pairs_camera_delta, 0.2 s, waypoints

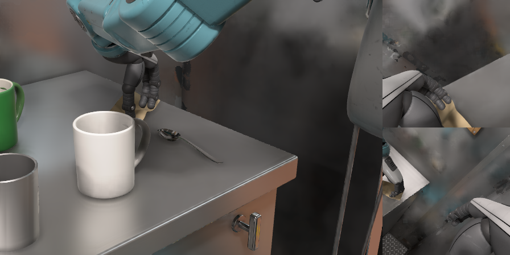R 165 -235 1010, -3 92 40, -70 -30 65, 96, tips 15 -12 123, 21 106 124, 4 106 125. L -89 -36 1040, -2 91 41, -40 37 -84, 47, tips 14 -15 124, 21 -77 126, 4 -77 125. Camera 400, 2 -92 -40

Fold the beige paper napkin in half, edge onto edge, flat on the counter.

R: position x=+0 y=+0 z=+0 | L: position x=-1 y=-14 z=-7 rotation rx=+2.1 ry=+0.5 rz=-1.0 grip=-1 thumb thumb_x=+1 thumb_y=-1 thumb_z=+0 index index_x=+0 index_y=+1 index_z=+0 middle middle_x=+0 middle_y=+0 middle_z=+0
